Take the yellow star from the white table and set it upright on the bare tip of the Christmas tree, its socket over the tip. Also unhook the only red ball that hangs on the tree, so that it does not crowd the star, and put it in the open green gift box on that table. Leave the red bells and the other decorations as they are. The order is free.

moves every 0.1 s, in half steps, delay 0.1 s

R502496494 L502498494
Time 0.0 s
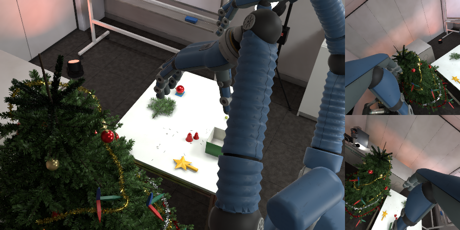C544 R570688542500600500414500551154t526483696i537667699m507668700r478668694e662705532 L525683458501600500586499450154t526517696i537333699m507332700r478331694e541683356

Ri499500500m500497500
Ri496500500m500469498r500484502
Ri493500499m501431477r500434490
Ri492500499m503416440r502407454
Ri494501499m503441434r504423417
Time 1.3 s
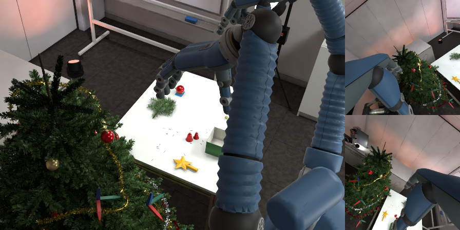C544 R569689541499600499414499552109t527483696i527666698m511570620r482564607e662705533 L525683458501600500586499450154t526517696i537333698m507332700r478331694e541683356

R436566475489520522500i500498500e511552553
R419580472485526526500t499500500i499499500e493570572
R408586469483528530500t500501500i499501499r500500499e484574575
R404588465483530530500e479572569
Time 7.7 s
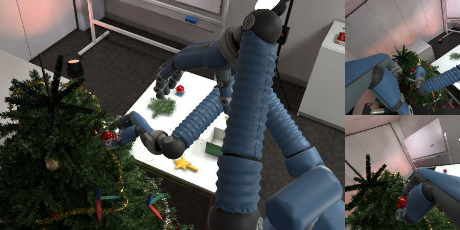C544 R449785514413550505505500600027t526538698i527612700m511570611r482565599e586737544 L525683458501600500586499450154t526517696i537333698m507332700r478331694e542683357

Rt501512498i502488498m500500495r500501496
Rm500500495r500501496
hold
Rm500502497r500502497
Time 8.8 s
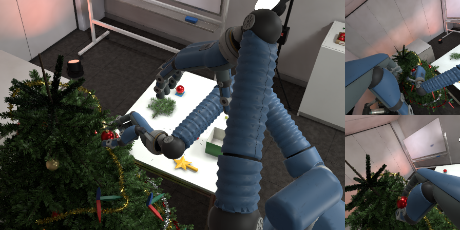C544 R449785514413550505506500600027t526539698i528612700m511571602r482568590e586737544 L525683458501600500586499450154t526517696i537333698m507332700r478331694e542683357

hold
hold
R502492494
R505488494e496508502
R516482492
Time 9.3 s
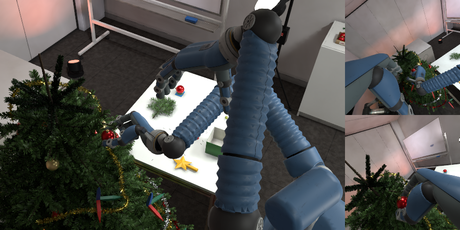C544 R449785514413550505505500600027t526539698i528612700m511571602r482568590e587737544 L525683458501600500586499450154t526517696i537333699m507332700r478331694e542683357

R530480487
R547478480e516500512
R559478474e516506515
R563484472e513518520
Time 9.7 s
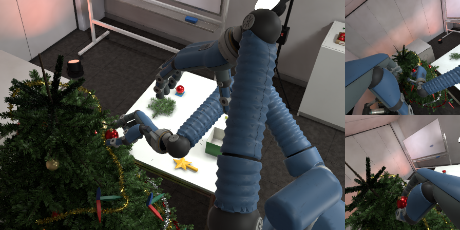C544 R454782513413550505505500600027t526539698i528612700m511571602r482568590e589736545 L525683458501600500586499450154t526517696i537333699m507332700r478331694e542683357

R558490473e508524519
R544494478e502526517
R528496483e499520512
R514498488e495514506
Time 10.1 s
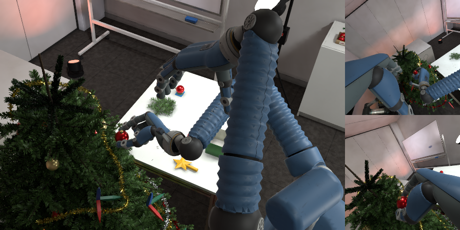C544 R464780509413550505506500600027t526539698i528612700m511571602r482568590e592738548 L525683458501600500586499450154t526517696i537333699m507332700r478331694e542682357

hold
hold
hold
hold
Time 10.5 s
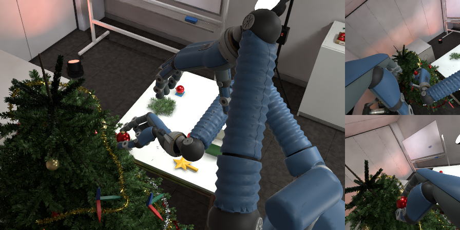C544 R465781508413550505506500600027t526539698i528612700m511571602r482568590e592739549 L525683458501600500586499450154t526517696i537333699m507332700r478331694e542682357

R521496498501498498500
R543496502504496498500
R576498512506492495500
R600502523509488494500
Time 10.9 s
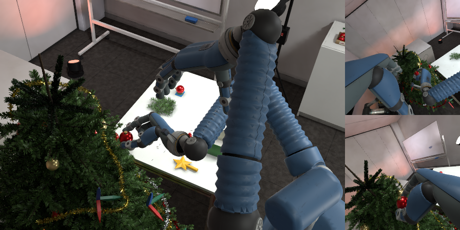C544 R469781509414550504504499600027t526539698i528612700m511571602r482568590e594739550 L525683458501600500586499450154t526517696i537333699m507332700r478331694e542682357

R609514541512482491500e627532567
R604530558517476488500e648554576
R588548573519470484500e663572572
R575560583522468484500e677572560
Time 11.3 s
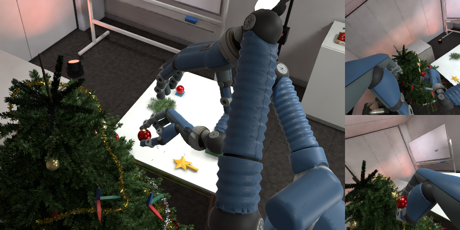C544 R487784516416555499493491599027t526539698i528612700m511571602r482568590e614742560 L526683458501600500586499450154t526517696i537333699m507332700r478331694e542682357

R569566589523466482500e691562542
R570564590523466482500e692560523
R573560587523466482500e688574513
R575558583522468484500e674598505
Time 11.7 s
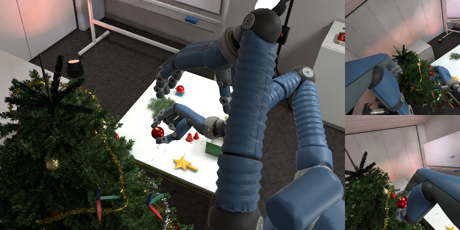C544 R499796531424564490471479593027t526539698i528612700m511571602r482568590e645753568 L525683459501600500586499450154t526517696i537333698m507332700r478331694e541683357

R575560586524468485500
R575562593524468485500
R573566597524468485500
R570566597524468485500
